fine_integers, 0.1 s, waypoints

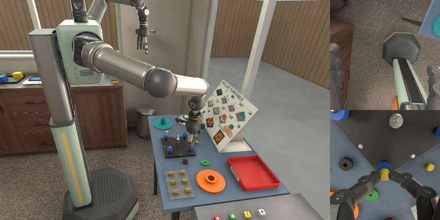R 505 -374 70, -1 0 -100, 65 76 -1, 11, tips 0 -16 145, 23 99 132, 0 13 146, -23 100 131. L 420 269 415, 0 0 -100, 0 -100 0, 126, tips 0 76 145, 23 -74 147, 0 -74 147, -23 -74 147. Base. Camera 91 -1064 696, 31 82 -48, 94 -34 4
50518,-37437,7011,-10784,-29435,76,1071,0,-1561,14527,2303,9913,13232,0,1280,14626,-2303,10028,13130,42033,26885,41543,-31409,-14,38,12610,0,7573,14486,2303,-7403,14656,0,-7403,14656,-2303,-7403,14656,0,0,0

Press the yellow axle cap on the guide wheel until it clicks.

50570,-37408,6916,-10783,-29435,71,0,0,339,13627,2303,9313,13632,0,-1420,13226,-2303,9328,13630,42034,26934,41530,-31413,-19,23,12610,0,7573,14486,2303,-7403,14656,0,-7403,14656,-2303,-7403,14656,-16,7,3
